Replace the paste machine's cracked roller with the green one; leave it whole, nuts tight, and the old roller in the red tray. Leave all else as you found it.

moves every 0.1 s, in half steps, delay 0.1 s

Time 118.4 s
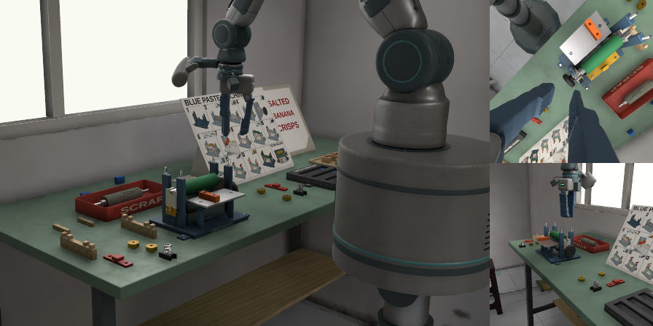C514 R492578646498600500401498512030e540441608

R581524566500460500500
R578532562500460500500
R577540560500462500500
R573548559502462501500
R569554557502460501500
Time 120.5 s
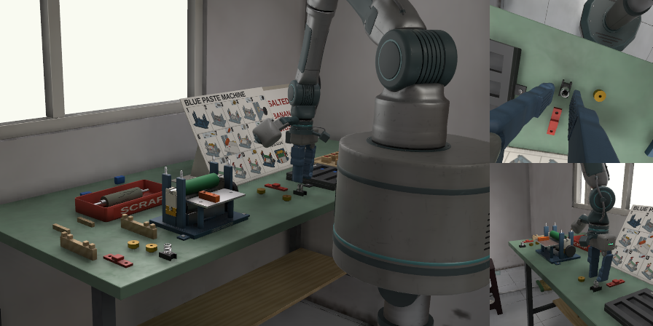C514 R540620686498600497437496423030e557470650

hold
hold
R501514498
R501532498
R503538499
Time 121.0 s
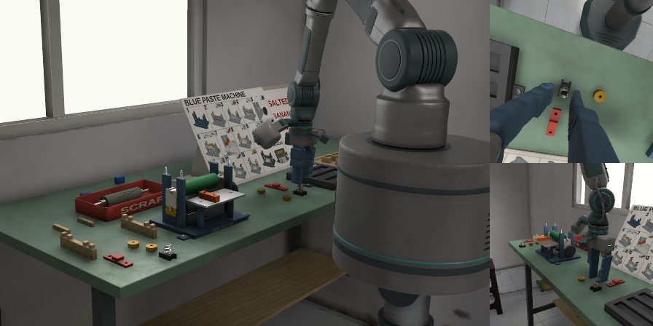C514 R540622685498600497437496423030e556470651

R502530501
R502518501
R502510501
hold
hold
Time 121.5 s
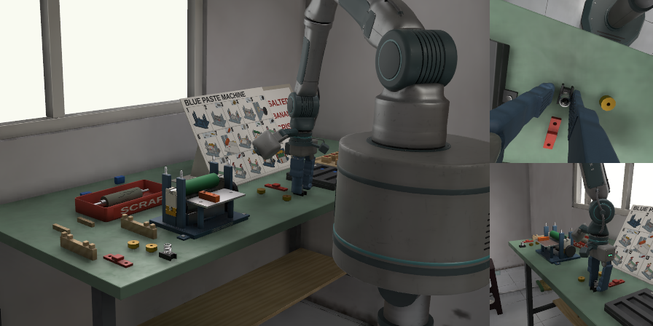C514 R540629686498600497437496423030e555477654

hold
R501498496499500502496
hold
R503498499500500500481
hold
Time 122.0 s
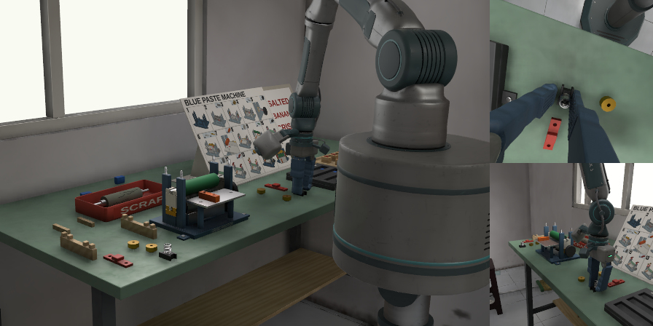C514 R540629686497600496437495423021e556477654

hold
hold
R501490498
R501480498
R501472496
R501472496
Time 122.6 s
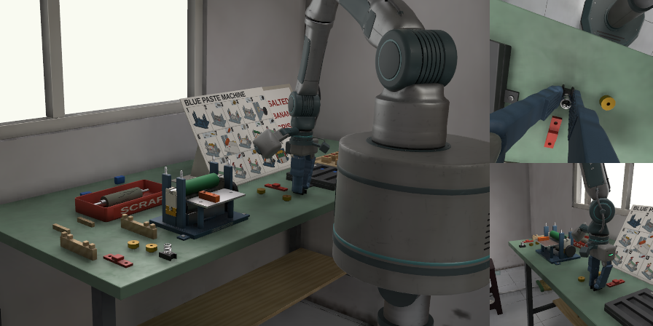C514 R540627686497600497437496423016e556476653

R500476500
hold
R499494497
hold
hold
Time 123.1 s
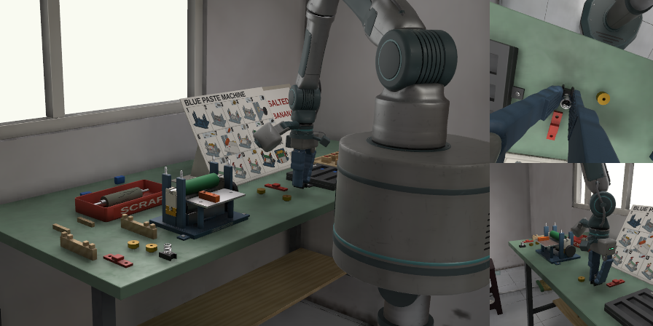C514 R540623686497600496437496423016e557472652

hold
R494480492
R484458484
R467440468
R449432451
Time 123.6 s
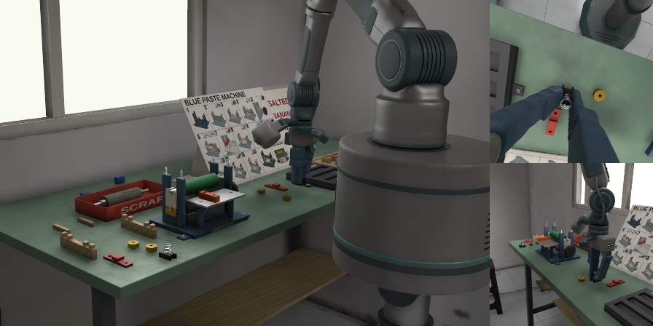C514 R539620685497600497437496423016e556469650

R436432440
R429434436
R428438433
R428440433
R426444431
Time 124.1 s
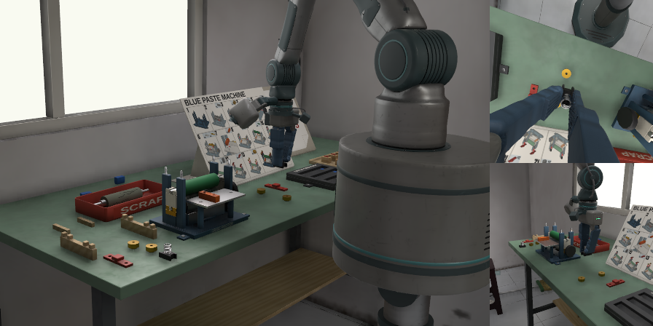C514 R522603671498600497436496423016e548455634

R424446430
R423450429
R423454429
R419462426
R419472426
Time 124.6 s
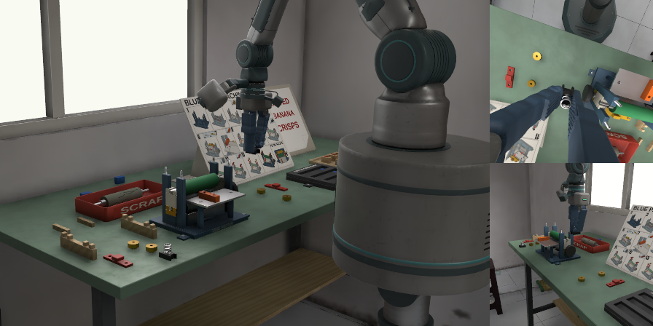C514 R502590653498600497436496423016e540446618

R426490433
R437504443499500504500
R458522462
R479536480
R494540492
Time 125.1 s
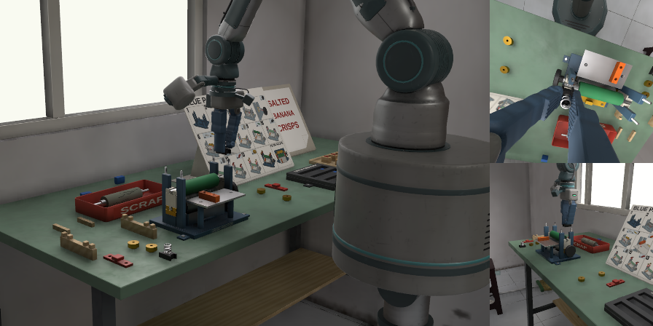C514 R485589638497600497437496423016e531447609

R501534498
R503522499
R503514499
hold
hold
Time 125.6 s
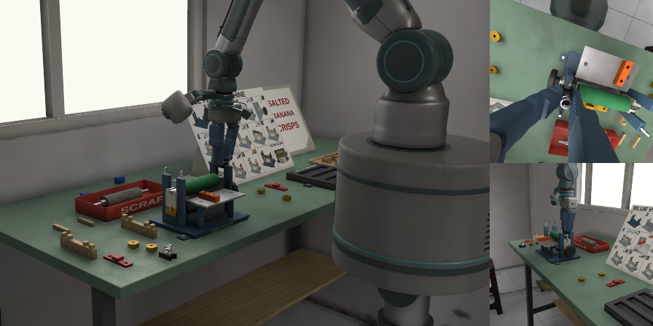C514 R484597637497600497436495423016e527451611

R501498498
hold
R501500498
R501508498
R501518498
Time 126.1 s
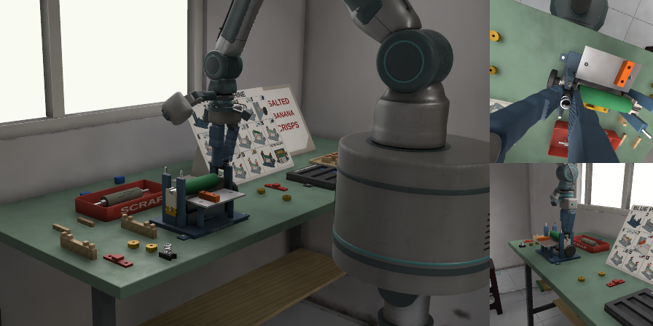C514 R484597637497600497436495423016e527452611

R501522498
R499524496
R499514497
R499508496497500501515
R499504496497500501507
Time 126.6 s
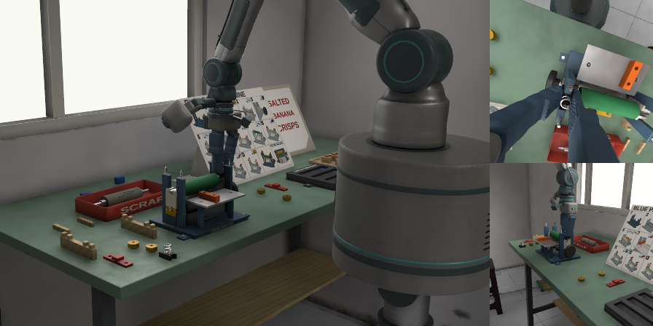C514 R484602637497600497436495423016e525455613

R501500496500500500500
hold
R501498496
R499484496
R498464493
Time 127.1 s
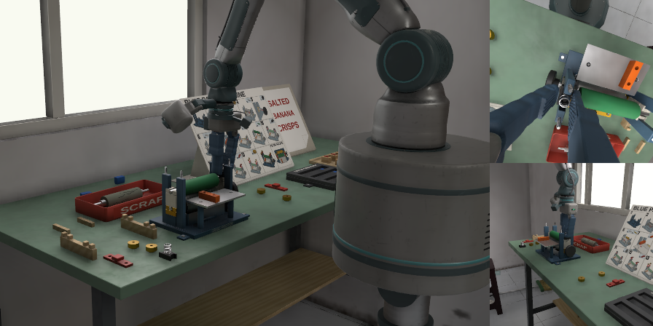C514 R484602637496600496436495423023e525455613

R499446496
R502438501
R510448514
R519466530
R533482553497500501500
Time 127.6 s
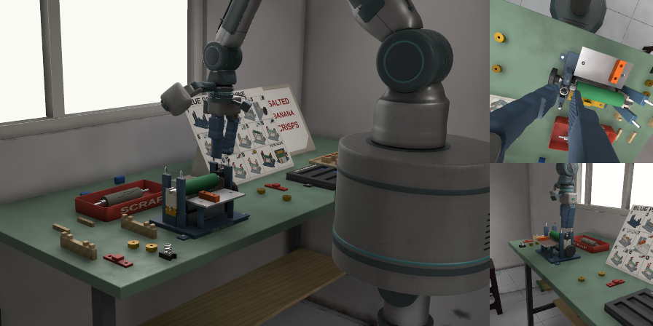C514 R484591637496600496436495423023e530448609

R543492572497500501507
R552504583497500503500
R555516586
R556526584497500501500
R552532583497500501500
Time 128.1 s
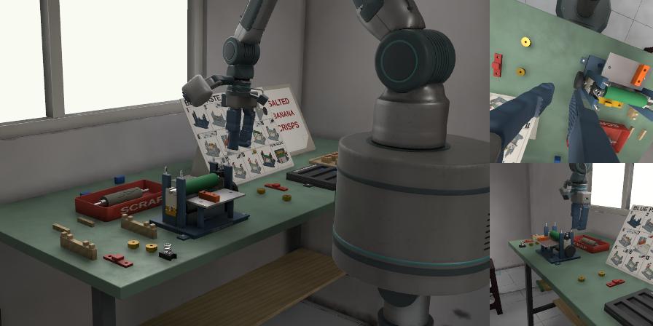C514 R495590656494600494437492423030e538449620

R553538581497500501500
R551540581499500502500
R551542581499500502500
R550544578499500502500
R548546577499500502500
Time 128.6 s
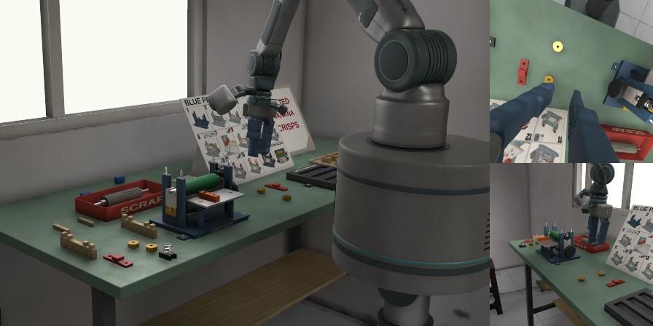C514 R508601678492599491437488423030e544460637

R546550575499500502500
R544554570499500502500
R540556562499500502500
R528550541
R516538522500502500500
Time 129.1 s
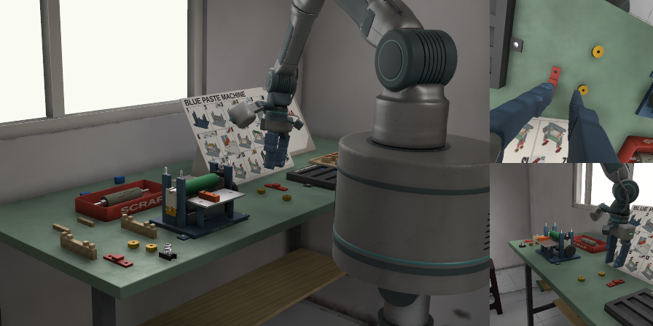C514 R520615697490599488438485423030e551476652

R504520506
R502506501
hold
hold
R501510498
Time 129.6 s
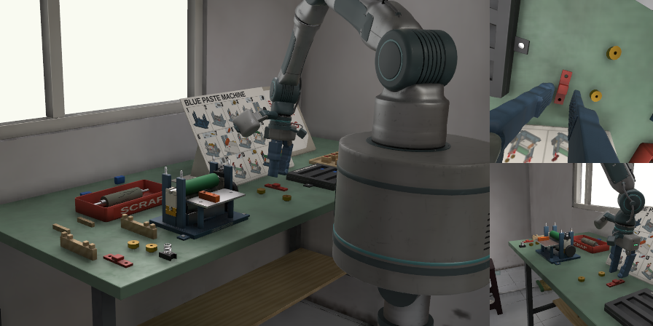C514 R522620700490599488437484424030e552481655

R501524498
R501536496
R501538496
R503532499502498501500
R504520501
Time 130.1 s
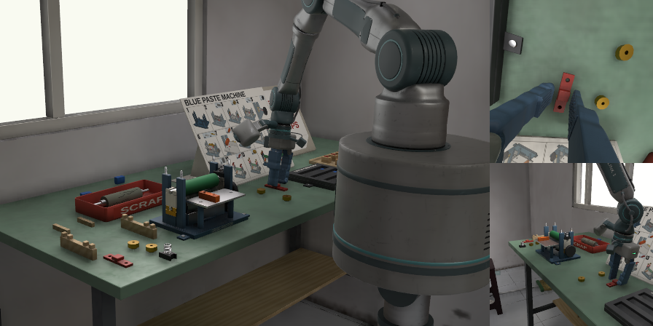C514 R523628700490599488437484424030e551487657

R504510501
R503504499
R501504498
hold
R501504498500500500495
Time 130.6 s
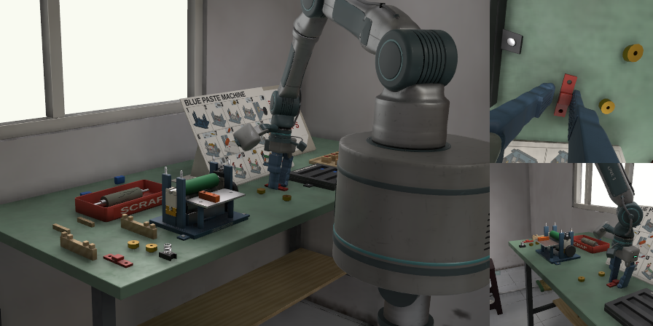C514 R523630701490599489438485423030e551489658

hold
hold
hold
R501502496499500502489
hold
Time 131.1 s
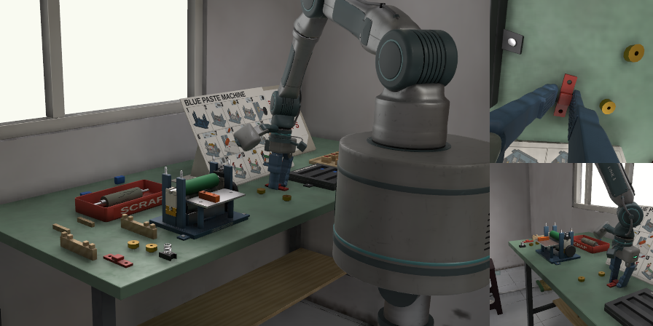C514 R523630701490599489438485423021e551489658

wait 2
R499500496500500500494
R499492496
R499482496
R501472498
R501470496
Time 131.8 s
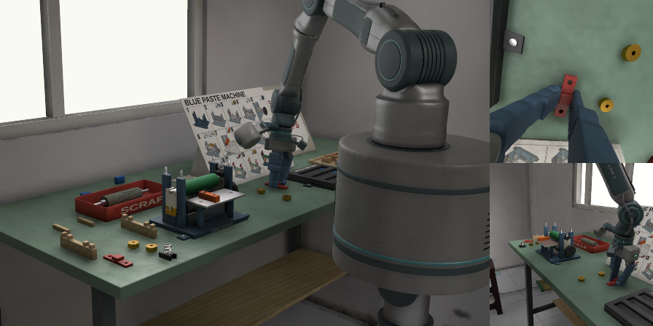C514 R523629701490599488438485423019e552488657

R501478498
hold
hold
hold
R497478490
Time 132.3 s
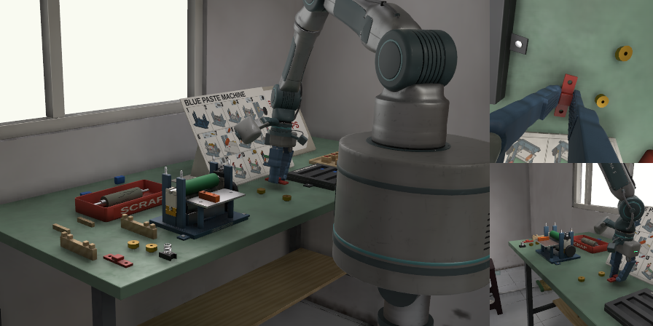C514 R523626701490599488438484423019e552485656

R490458480
R476438458
R464430437
R456426424
R454430419
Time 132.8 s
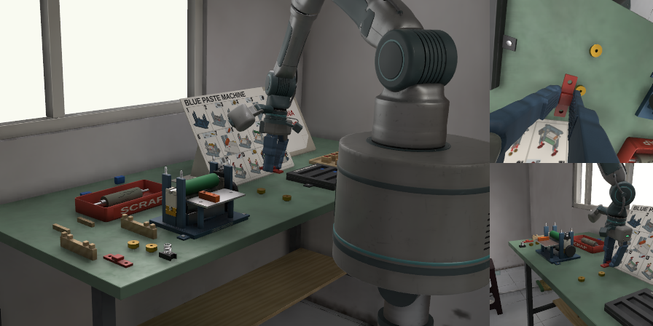C514 R517613692490599489438485423019e550474650

R452434416
R451436414
R449438413
R447442412
R448446411
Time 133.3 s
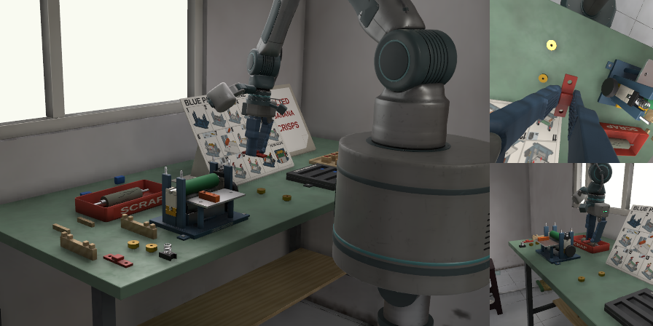C514 R504597670490599489438485423019e544457634

R447450408497500501500
R445458405
R445468405
R448482411
R455498421497500501500
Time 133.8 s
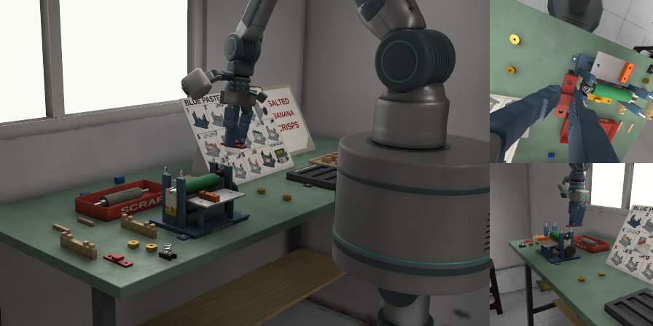C514 R490587647490599489437485423019e538447617

R469512447
R484518471
R496514488
R499508496
R503504499
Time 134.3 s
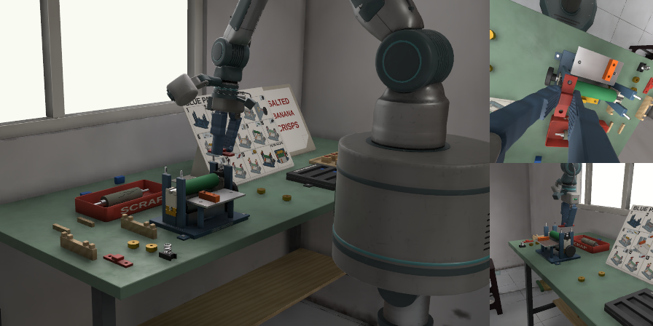C514 R484590637489599487438484424019e533448612

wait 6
R503498499
hold
hold
R502500501
hold
R500502500
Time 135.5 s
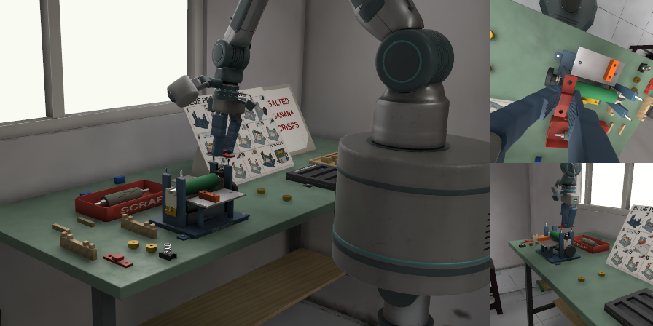C514 R484591637489599487438484424019e533448613

R501506498
R501512498
R503514499
R503516499
R503514499
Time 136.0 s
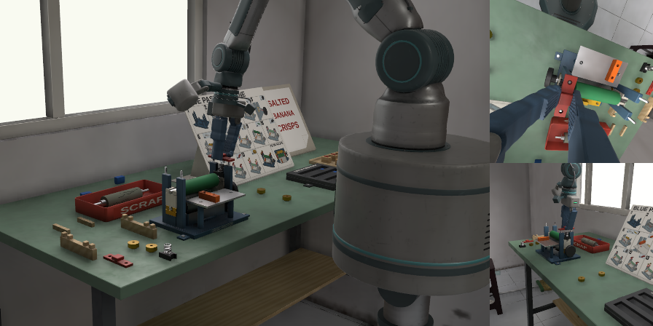C514 R484593637489599487438484424019e531450614

R501512498
R500506500
hold
hold
hold
R501498498500498500515
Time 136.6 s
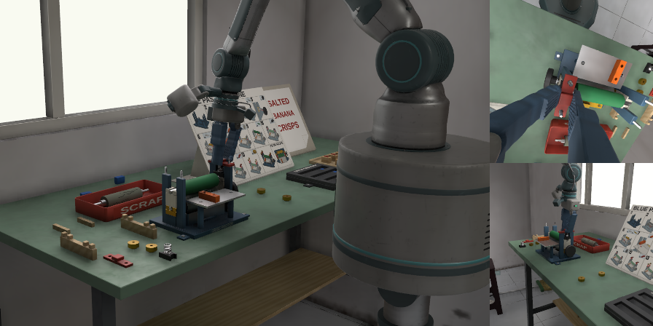C514 R484596637490599487438484424019e530452615

R501498498500498500511
hold
R503498499
hold
hold
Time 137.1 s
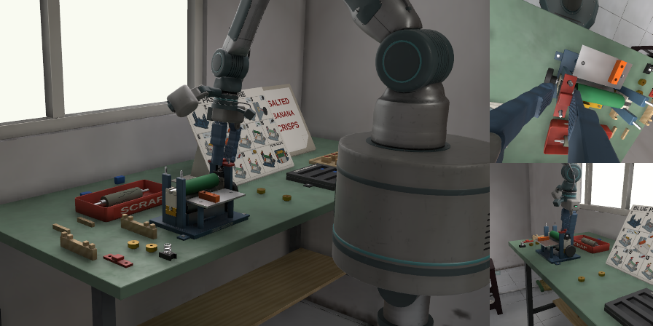C514 R484596637490599487438484423030e530452615

R501488498
R499470496
R502458501
R509458511
R522472535
R536492563501500498500
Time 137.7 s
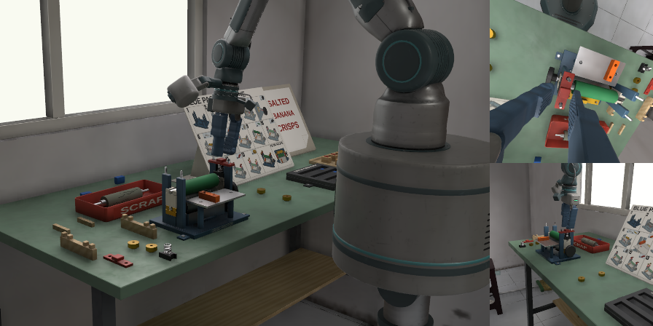C514 R484590638490599487438484423030e533448613

R546514581503500497507
R550534589
R551548587
R550558584503502499500
R547562579505502497500
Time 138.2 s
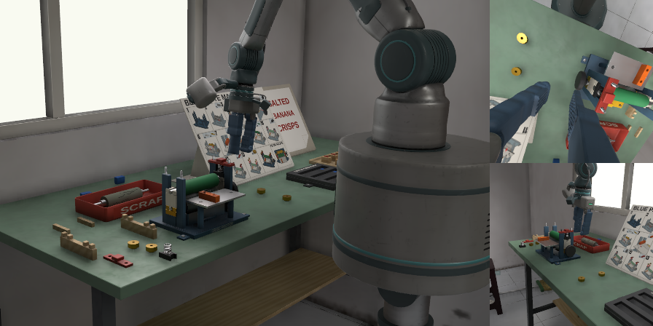C514 R495595658491599488438485423037e538453625

R546566577
R544568574503500497500
R543570574503500497500
R534562560
R524552540504500499500
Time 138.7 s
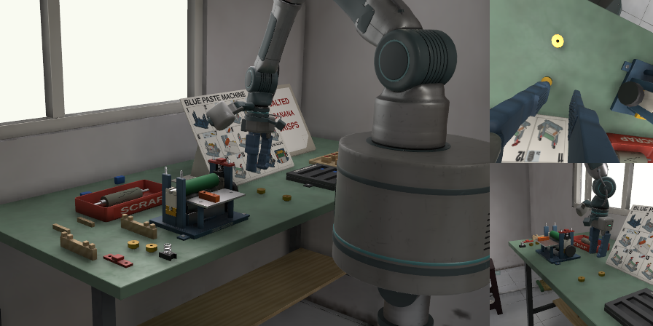C514 R507612679493599490437487423037e541469642

R514532520
R506514506
hold
hold
hold
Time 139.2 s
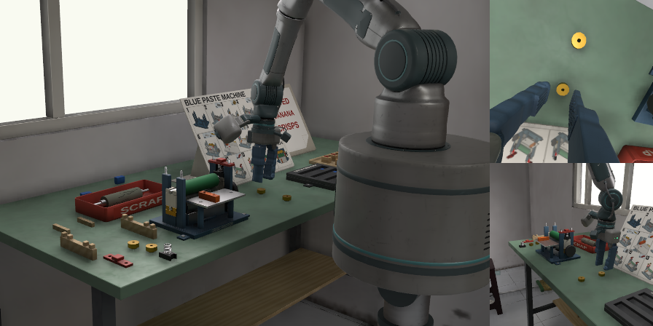C514 R511620685493599491437489423037e542476647

hold
hold
R499496496
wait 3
R499510497
R499524497
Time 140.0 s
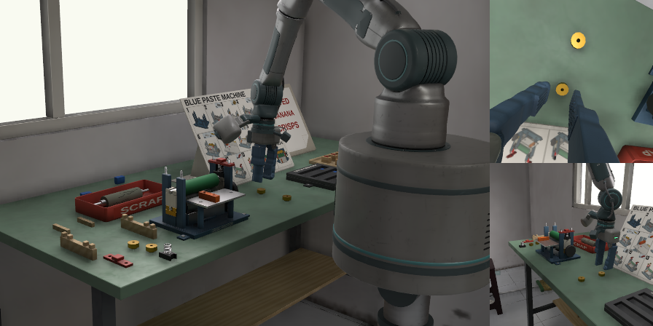C514 R511620685493599492437489423037e542476647

R499538496
R501540498
R502532501
R504518501
R504510499
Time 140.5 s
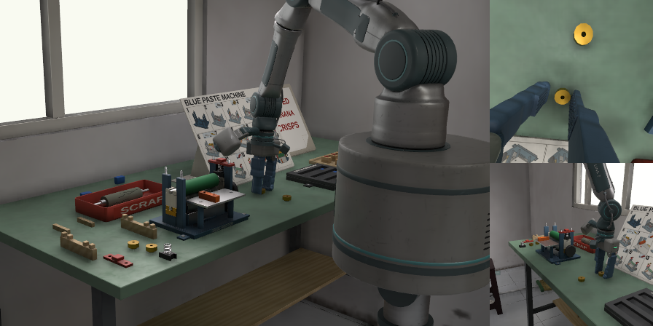C514 R510630685493599491437489423037e540483650

R502504501
hold
hold
R501504498500500500495
hold
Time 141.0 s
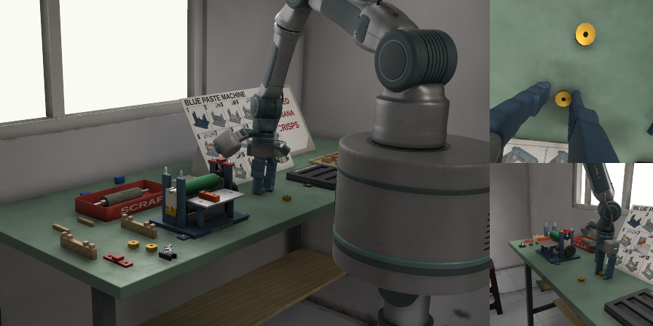C514 R511630685494599492437490423036e540484650

hold
R501502498
hold
hold
R501502498500500500487
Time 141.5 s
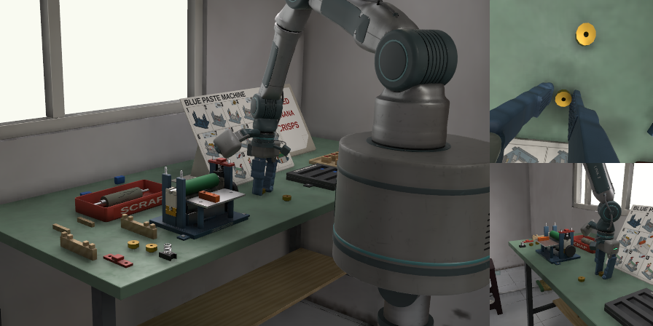C514 R511630685493599492437489423031e540484650

hold
hold
hold
R501496498500500500494
R501486498
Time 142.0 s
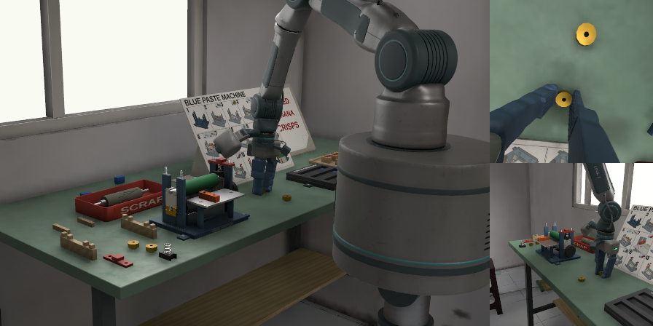C514 R511630685493599492437489423024e540484650

R501476498
R501470496
R501476496
R501486498
R501494498
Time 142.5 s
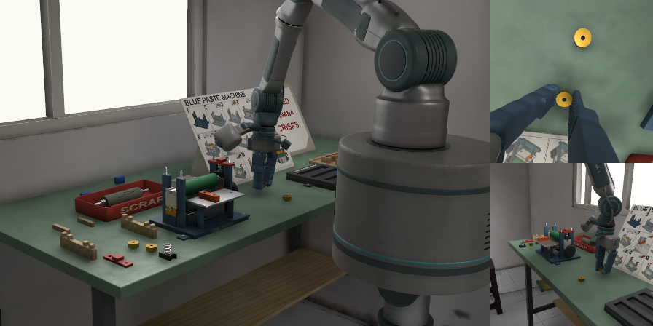C514 R511626685493599492437489423023e541480649

hold
hold
R495480490
R487462481
R474442464
R465430448
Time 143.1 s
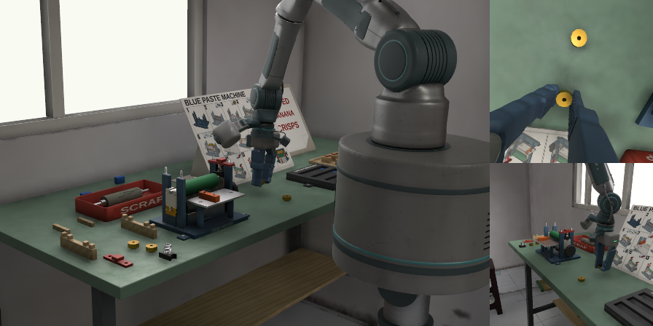C514 R510622684493599492437489423023e541477647

R457422439501500498500
R455422434
R454426431
R452426431
R450428430500500500500
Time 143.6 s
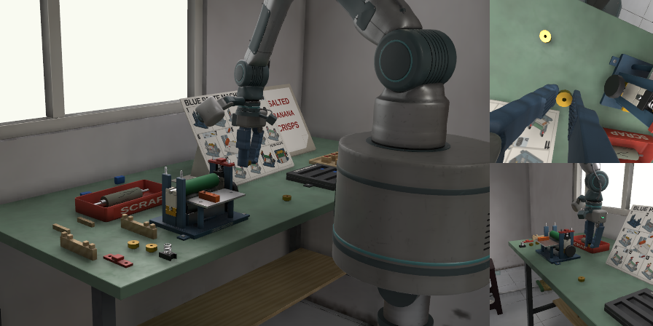C514 R499604669494600493437491423023e537461632

R450432428
R447440425
R445450424
R450472428
R457492439500500500500
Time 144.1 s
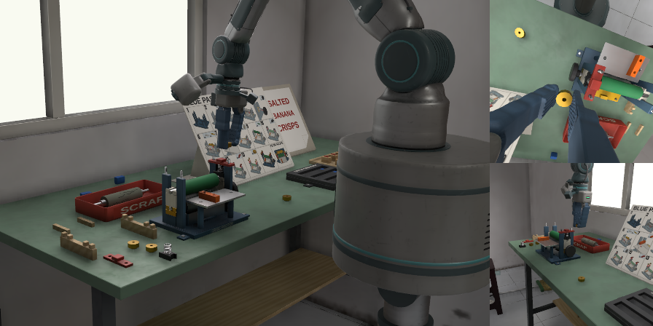C514 R485588650494600493437491423023e534449616

R472510459
R486516478
R496514492
R501508498
R503504499
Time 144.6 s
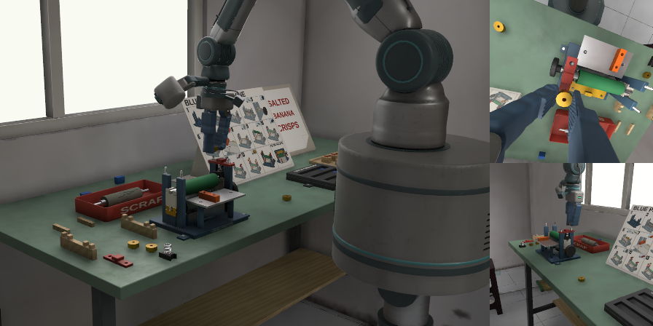C514 R478590641495600493437491423023e529450612

hold
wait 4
R502498501
R504498501
hold
R503496499
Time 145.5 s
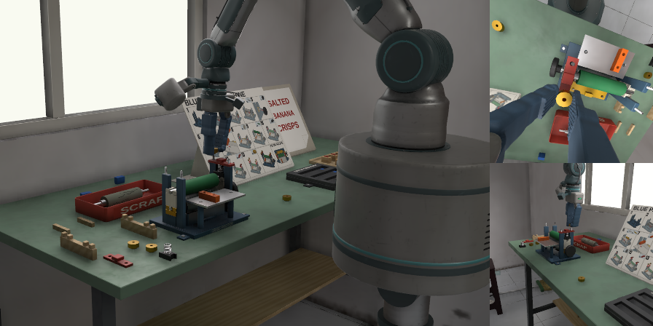C514 R478591641494600493437491423023e529451612

hold
hold
R501500498
hold
R501502498
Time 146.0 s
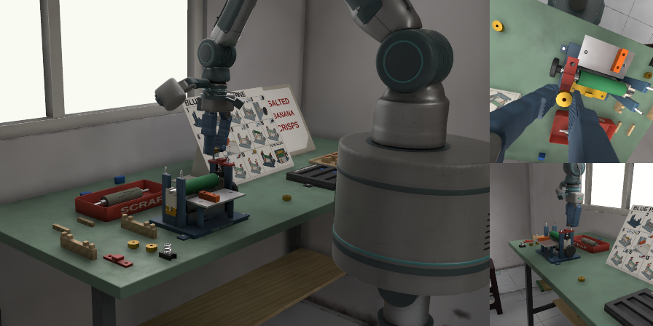C514 R478591641494600493437491423023e529451612

R501504498
R501508498
R503510499
R503510499
R503514499
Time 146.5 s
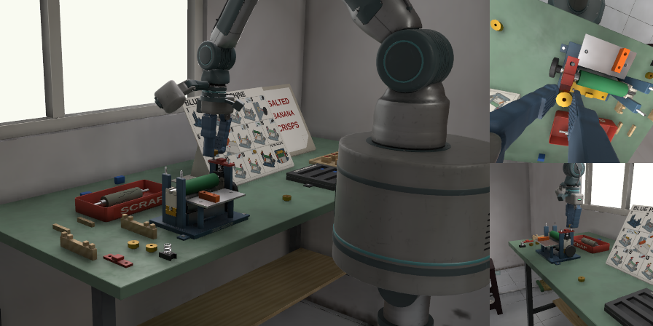C514 R478592641494600494437492423023e528452612

hold
hold
hold
hold
hold
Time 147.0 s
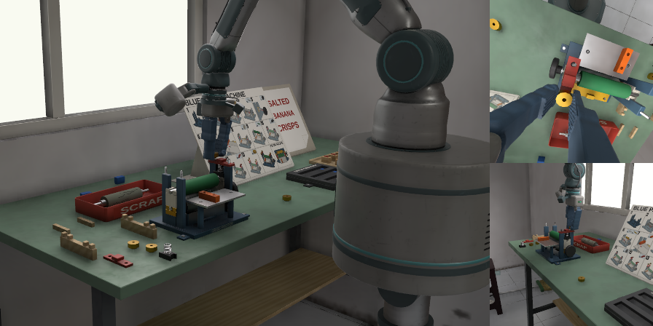C514 R478594641495600493437492423024e527453613

hold
R501496498500500500515
R501496498500500500511
hold
hold
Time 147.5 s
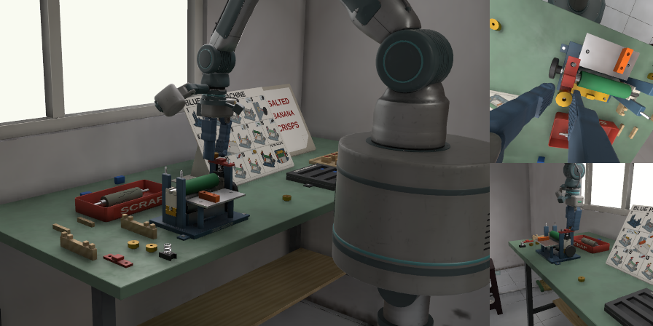C514 R478594641495600493437492423038e527453613

R501494498503500497540
R501488496511500491540
R497486501514500490540
R490490511508500494532
R484496522
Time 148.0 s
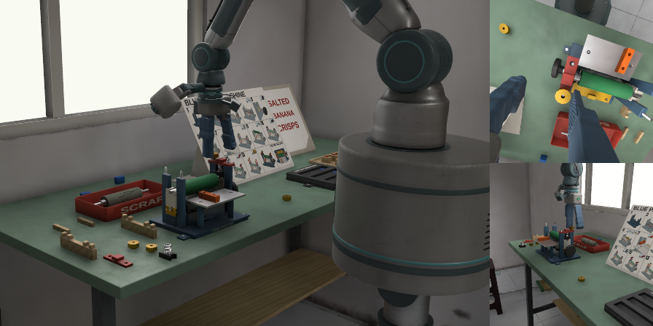C514 R478592641500600500437500423075e526452610

R485498526
R494498525
R506498527
R519498525
R527498520
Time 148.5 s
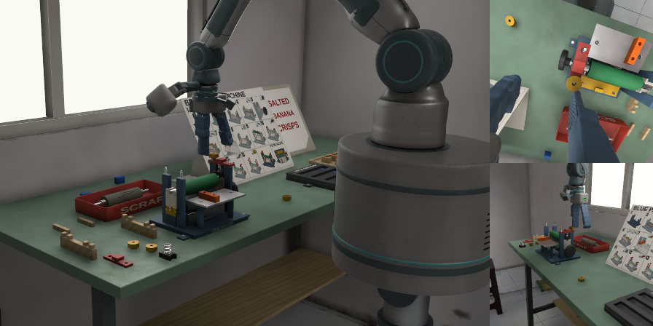C514 R475592648500600500436500423078e525455613

R530496510
R535498501
R537498491
R534496486
R527496482
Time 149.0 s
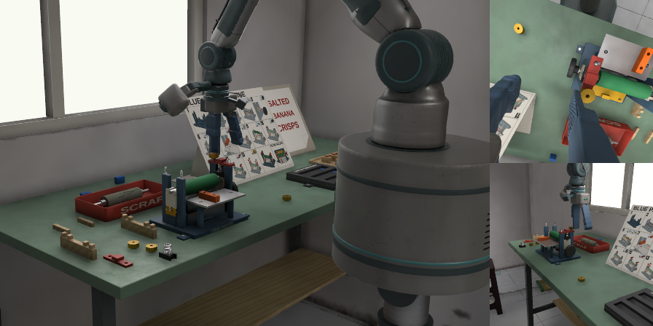C514 R482592650500600500436500423078e528453615

R524496474
R520496467
R513496462
R503496465
R496498469
